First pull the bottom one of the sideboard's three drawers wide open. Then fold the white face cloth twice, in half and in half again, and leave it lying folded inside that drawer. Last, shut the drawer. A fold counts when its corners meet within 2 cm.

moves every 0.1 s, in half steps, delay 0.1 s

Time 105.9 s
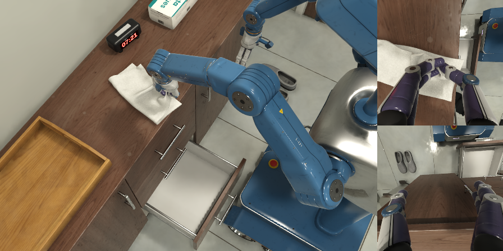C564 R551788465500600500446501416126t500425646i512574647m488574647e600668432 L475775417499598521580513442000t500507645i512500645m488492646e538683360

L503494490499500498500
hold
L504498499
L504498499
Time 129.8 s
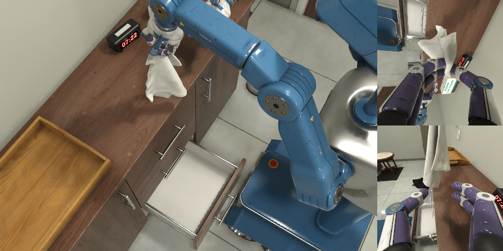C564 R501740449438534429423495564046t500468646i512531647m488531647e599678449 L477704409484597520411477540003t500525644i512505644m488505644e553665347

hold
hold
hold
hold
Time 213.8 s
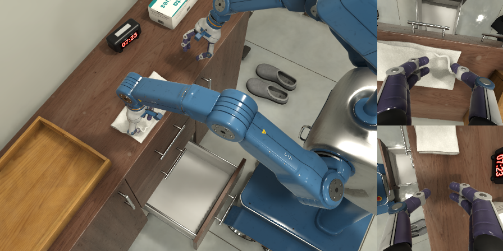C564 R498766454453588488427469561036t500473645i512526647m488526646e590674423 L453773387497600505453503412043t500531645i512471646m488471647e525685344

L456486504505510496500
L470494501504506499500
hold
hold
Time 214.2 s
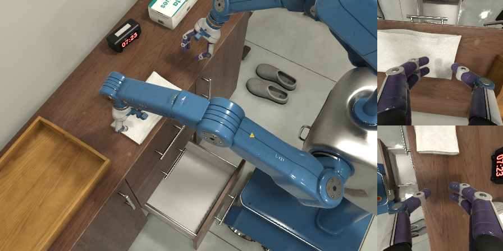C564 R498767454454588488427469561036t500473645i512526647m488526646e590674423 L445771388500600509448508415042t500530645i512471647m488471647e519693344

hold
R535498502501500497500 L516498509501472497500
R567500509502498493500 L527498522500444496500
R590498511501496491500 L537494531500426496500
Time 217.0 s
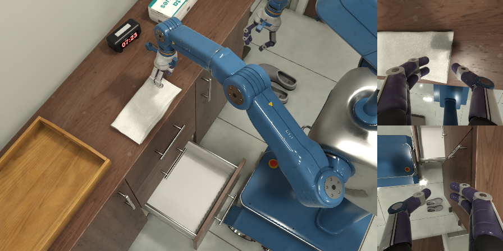C564 R555767463475596488418486556036t500473645i512526647m488526646e630659441 L471775432485599494558514581042t500530645i512471647m488471647e538703375

R507498502
hold
hold
L511498489
hold
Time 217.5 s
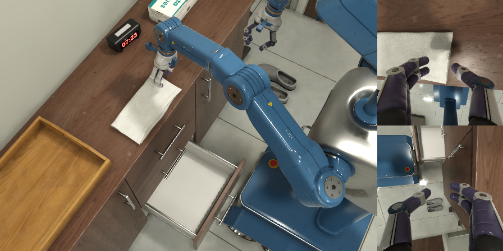C564 R555767463475596487418486556036t500473645i512526647m488526646e631660441 L471775433485599494558514581042t500530645i512471647m488471647e537703375

L512504491
L512516491
L512524491
L510524492
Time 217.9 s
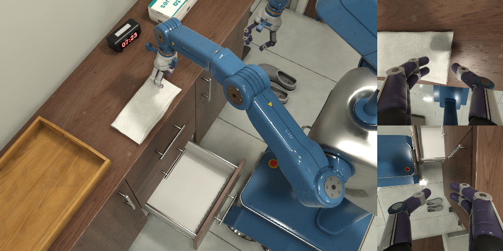C564 R555767463475596488418486556036t500473645i512526647m488526646e631660441 L471776432485599494558514581042t500530645i512471647m488471647e537704375

L510516492
hold
R504496500
hold
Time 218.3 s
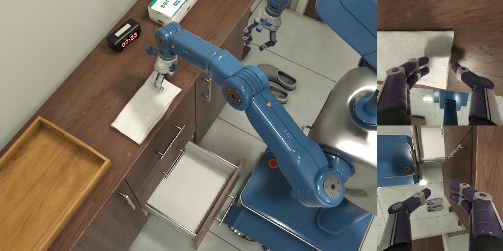C564 R555767463475596488418486556036t500473645i512526647m488526646e631660441 L471780433485599494558514580042t500530645i512471647m488471647e537705375

hold
L510502492
L510506492
L512510491
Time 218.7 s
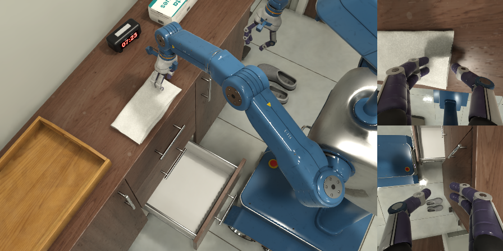C564 R555767463475596488418486556036t500473645i512526647m488526646e631660441 L471780433485599494558514580042t500530645i512471647m488471647e537705375

L512510491
L512508491
L510508492
R504500499 L510498492
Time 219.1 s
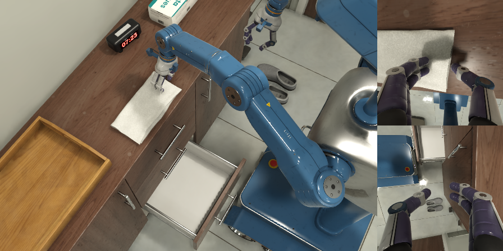C564 R555767463475596488418486556036t500473645i512526647m488526646e631660441 L471783432485599494558513581042t500530645i512471647m488471647e537706376

Lt500500501
hold
hold
hold
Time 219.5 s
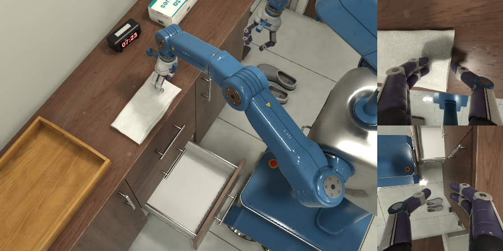C564 R555767463475596488418486556036t500473645i512526647m488526646e631660441 L471782432485599494558513581042t500530645i512471647m488471647e537706375

hold
Lt500495500i500505500m500505500
L509498490502502499500
L507498489t500495500i500505500m500505500
L507498489t500495500i500505500m500505500
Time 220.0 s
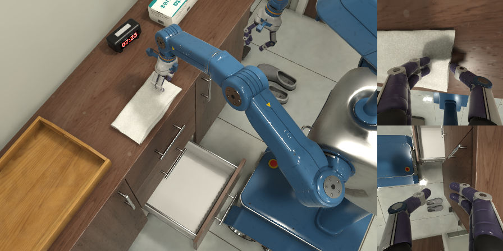C564 R555767463475596488418486556036t500473645i512526647m488526646e631660441 L471782432485599495558513580034t500526646i512475647m488474647e537705375

L507500489501504502500t500495500i500505500m500505500
L507502489t500495500i500505500m500505500
L508502488500504500500t500495500i500505500m500505500
L506502487t500495500i500505500m500505500
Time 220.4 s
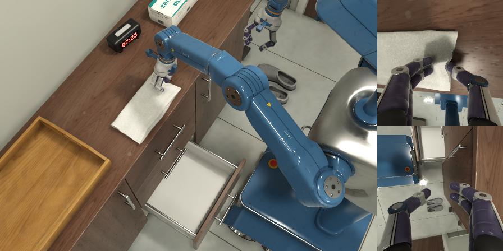C564 R555767463475596488418486556036t500473645i512526647m488526646e631660441 L470783431485599495559513580025t500521646i512479647m488479647e537704375

L506504487498504501500t500495500i500505500m500506500
L507502489t500495500i500505500m500505500
L507502489498504501500t500495500i500505500m500505500
L507502489498506501500t500495500i500505500m500505500
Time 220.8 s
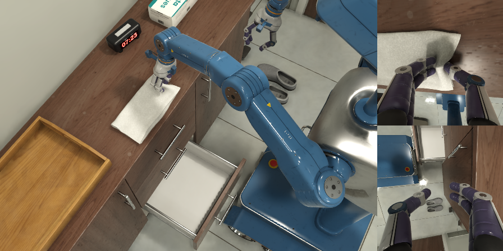C564 R555767463475596488418486556036t500473645i512526647m488526646e631660441 L470783430484599494561514578014t500515646i512484647m488484647e536704374

L507502489498506501500t500495500i500505500m500505500
L507504489498506501500t500494500i500506500m500505500
L507504489499504498500t500496500i500506500m500505500
L504502488503504497500t500499499i500507499m500506500
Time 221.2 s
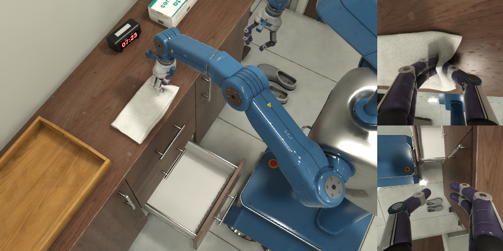C564 R555767463475596488418486556036t500473645i512526647m488526646e631660441 L469783429483598493563516576006t500512647i512488647m488488647e536704374

L504504488i500508498m500507499
L505504490504502499500i500508499m500507499
L505504492i500507499m500502499
Li500508499
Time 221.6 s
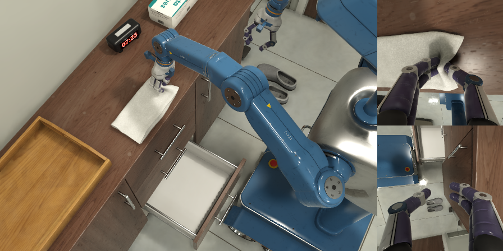C564 R555767463475596488418486556036t500473645i512526647m488526646e631660441 L468782428485599495565514575006t500515647i512492648m488492647e536703373

L508504493t500490496i500506496m500506497
Lt500484493i500511494m500511495
Lt500479490i500514492m500515493
Lt500480491
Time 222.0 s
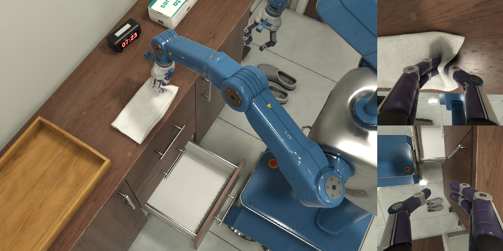C564 R555767463475596488418486556036t500473645i512526647m488526646e631660441 L468783428485599496565513575004t500514646i512494647m488493647e536702373

Lm500514494
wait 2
L508498493504496499500
L507492491507490497500
L505486492509486496500
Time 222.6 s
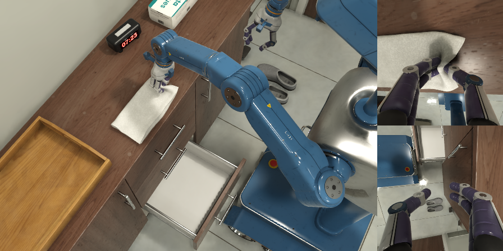C564 R555767463475596488418486556036t500473645i512526647m488526646e631660441 L468782428485599497563512577003t500514646i512494647m488493646e536702373

L505478490511486496500
L505472490513486495500
L504468488513486495500
L501464485513490495500
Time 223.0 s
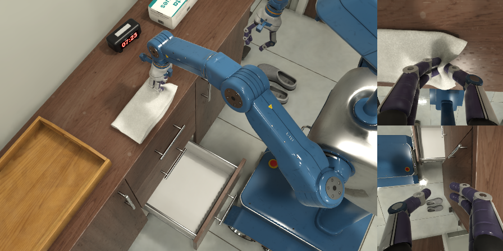C564 R555767463475596488418486556036t500473645i512526647m488526646e631660441 L468777426489599505553502585002t500514646i512494647m488494646e536696369

L500462483511498496500
L501466485509504496500
L502472489506504498500
L503484492
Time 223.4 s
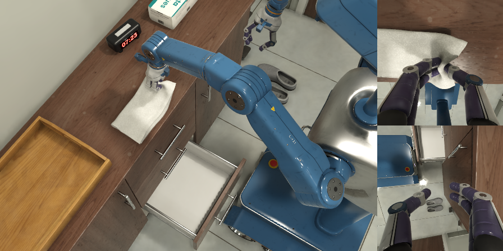C564 R555767463475596488418486556036t500473645i512526647m488526646e631660441 L466770424491599511553495584002t500514646i512494647m488494646e535691365

L505494496502502499500
hold
hold
L507498495501500502500
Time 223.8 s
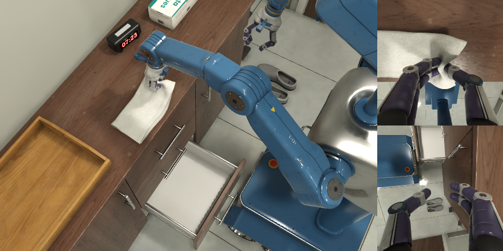C564 R555767463475596488418486556036t500473645i512526647m488526646e631660441 L466770424492599512554494584002t500514646i512495647m488494646e535691364

L506492493
L503480490503500501500
L498468484504500500500
L497456480506502500500
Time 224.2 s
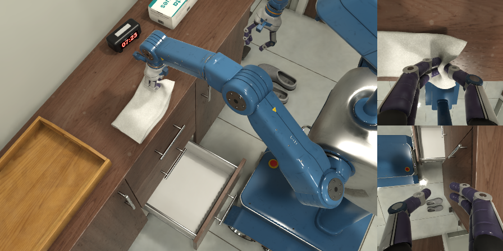C564 R555767463475596487418486556036t500473645i512526647m488526646e631660441 L465767423491599513554494584002t500514646i512495647m488494646e536689364

L496448478506502500500
L494440474507500502500
L493438471507500502500
L492436467509502501500
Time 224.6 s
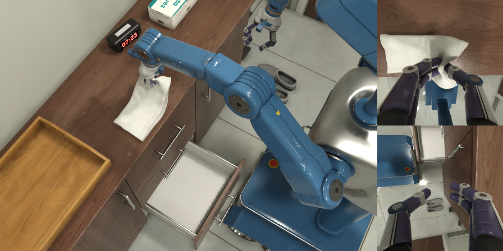C564 R555767463475596487418486556036t500473645i512526647m488526646e631660441 L463755419490598518554490583002t500514646i512495647m488494646e536684359

L490434463509502501500
L490430457511502502500
L493430453511502502500
L493430449511502502500
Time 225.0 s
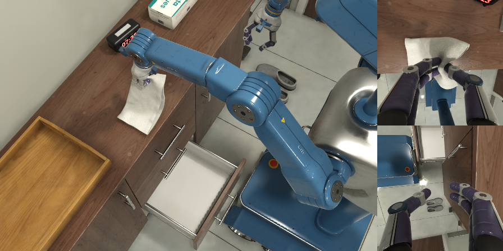C564 R555767463475596487418486556036t500473645i512526647m488526646e631660441 L460741411490596526556484582002t500514646i512495647m488494646e537677350

L496430446513502501500
L505434440513502499500
L521442436509502496500
L540454431509504495500
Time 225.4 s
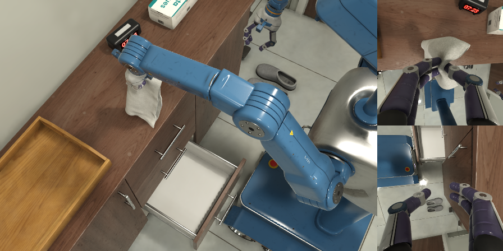C564 R555767463475596487418486556036t500473645i512526647m488526646e631660441 L460727400490593535557477579002t500514646i512495647m488494646e539669338

L555468430508504493500
L562476432505502490500
L564482437498502488500
L560490449486504490500
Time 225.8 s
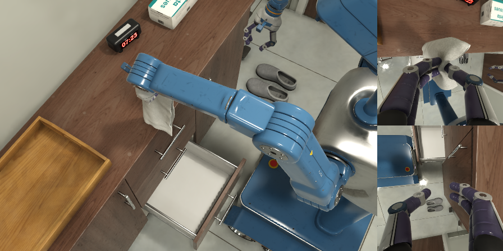C564 R555767463475596487418486556036t500473645i512526647m488526646e631660441 L471720385496592540557470576002t500514646i512495646m488494646e547661321

L555496460476504492500
L551502470470504490500
L548510473470506490500
L549526473470508488500
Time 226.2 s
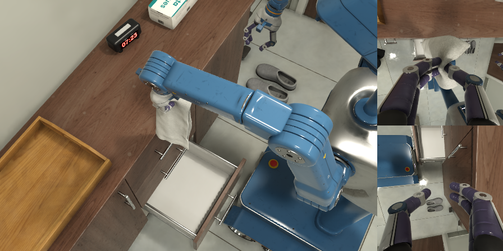C564 R555767463475596487418486556036t500473645i512526647m488526646e631660441 L482720377503597524558479579002t500514646i512495646m488494646e554658318

L551544472472510487500
L546564474479508489500
L539576479484504491500
L530584482490502495500
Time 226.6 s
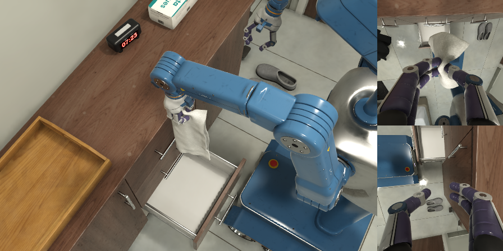C564 R555767463475596488418486556036t500473645i512526647m488526646e631660441 L492732371512599506562488578002t500514646i512495646m488494646e557657323

L521588483
L518588485498500501500
L515590488501498502500
L514590491504498505500
